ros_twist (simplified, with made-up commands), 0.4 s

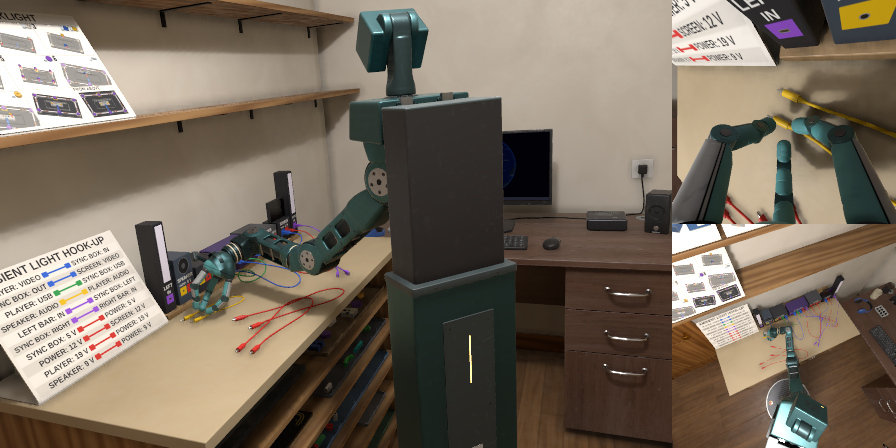R 503 396 856, -19 57 -80, 25 -76 -60, 23, tips 0 -20 153, 17 10 153, -17 10 152. Base. Camera -993 588 1426, 90 -37 -25, -40 -91 -9

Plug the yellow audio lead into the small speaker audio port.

twist: {linear: {x: -0.005, y: 0.019, z: -0.043}, angular: {x: 0.00, y: 0.00, z: 0.02}}
gripper: {position: 0.024}
thumb: {thumb_x: 0.000, thumb_y: 0.000, thumb_z: 0.000}
index: {index_x: 0.000, index_y: 0.000, index_z: 0.000}
middle: {middle_x: 0.000, middle_y: 0.000, middle_z: 0.000}
cmd_vel: {linear: {x: 0.000, y: 0.000}, angular: {z: 0.000}}
